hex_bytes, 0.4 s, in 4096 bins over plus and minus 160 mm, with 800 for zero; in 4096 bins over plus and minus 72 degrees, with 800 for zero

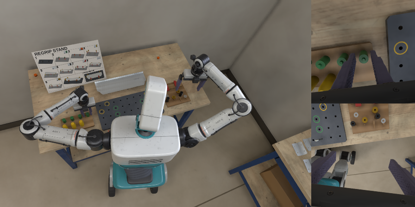R 357 1033 699, 0 100 0, 100 0 8, 128. L -269 1301 607, 0 100 0, 93 0 36, 36. Base. Camera 1328, 13 87 48, 99 -15 0

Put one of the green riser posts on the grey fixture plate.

8008008008008008000007FE7FB832800800800B7C800800800
